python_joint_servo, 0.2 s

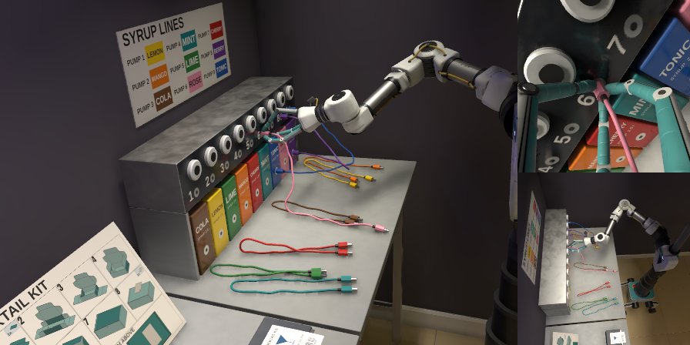R joints 109 46 -123 109 16 -54 -77, 799 -186 1115, 93 1 -38, -38 0 -93, 9, tips 0 -17 196, 6 4 197, -7 4 197. Torso joints 350. Base. Camera 143 1255 1681, 40 -82 -41, -91 -39 -10
arm.servo_j([1.901, 0.810, -2.147, 1.910, 0.272, -0.936, -1.345])
arm.gripper.move(0.009)
arm.move_thumb(0.000, -0.017, 0.196)
arm.move_index(0.006, 0.004, 0.197)
arm.move_middle(-0.007, 0.004, 0.197)
torso.move(0.350)
base.move(0.000, 0.000, 0.000)

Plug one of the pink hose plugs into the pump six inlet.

arm.servo_j([1.898, 0.800, -2.147, 1.890, 0.281, -0.927, -1.349])
arm.gripper.move(0.046)
arm.move_thumb(0.000, 0.014, 0.184)
arm.move_index(-0.033, -0.018, 0.172)
arm.move_middle(0.032, -0.018, 0.172)
